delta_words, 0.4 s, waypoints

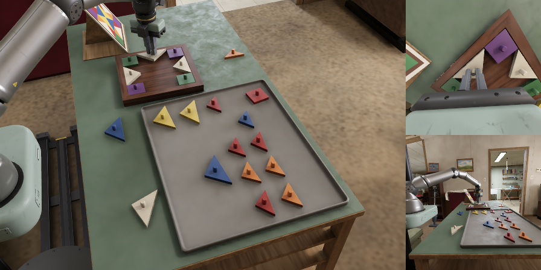R -216 747 1171, 0 100 0, 92 0 -40, 11. Base. Camera 800, -3 71 70, 100 5 0

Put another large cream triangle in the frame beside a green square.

R left 1 down 5 away 2 close 11
